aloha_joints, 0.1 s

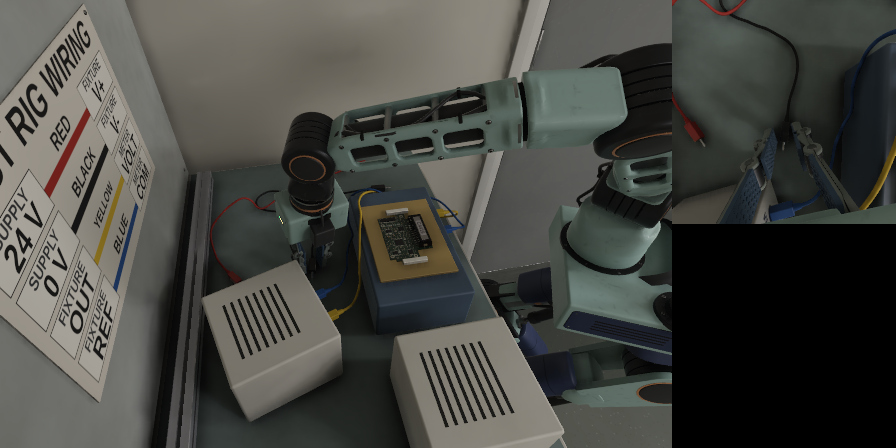R joints -63 42 -53 81 24 67 58, 549 235 880, 14 -15 -98, -74 -67 0, 26. Torso joints 196. Base. Camera 344 666 1447, 24 -66 -71, -95 -30 -4
[-1.097, 0.731, -0.934, 1.418, 0.415, 1.172, 1.016, 0.19, 0.196, 0.000, 0.000, 0.000]

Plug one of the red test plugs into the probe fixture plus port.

[-1.109, 0.702, -0.947, 1.380, 0.391, 1.231, 1.035, 0.19, 0.196, 0.000, 0.000, 0.000]
